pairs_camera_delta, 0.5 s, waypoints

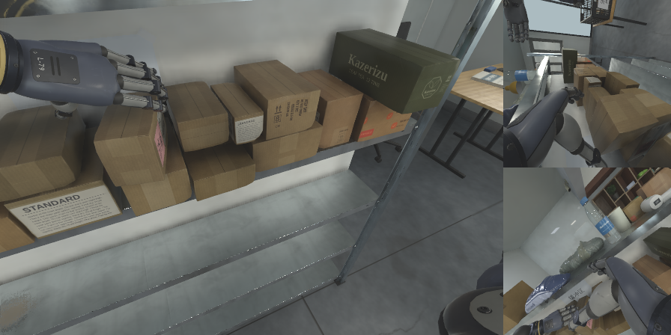R 151 -213 220, -99 5 11, 4 -74 67, 96, tips 15 -12 123, 21 106 124, 4 106 125, -13 107 122, -28 104 102. L -211 -90 385, -15 6 99, -98 14 -16, 96, tips 15 25 116, 21 -117 117, 4 -119 118, -13 -118 115, -28 -112 96. Head -23 42. Camera 1574, 0 -75 -67

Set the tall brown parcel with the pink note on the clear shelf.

R: position x=+0 y=+0 z=+1 | L: position x=-8 y=-9 z=+70 rotation rx=+0.0 ry=+0.0 rz=+0.0 thumb thumb_x=+0 thumb_y=-15 thumb_z=+6 index index_x=+0 index_y=+14 index_z=+7 middle middle_x=+0 middle_y=+11 middle_z=+5 ring ring_x=+0 ring_y=+4 ring_z=+2 little little_x=+0 little_y=+1 little_z=+1
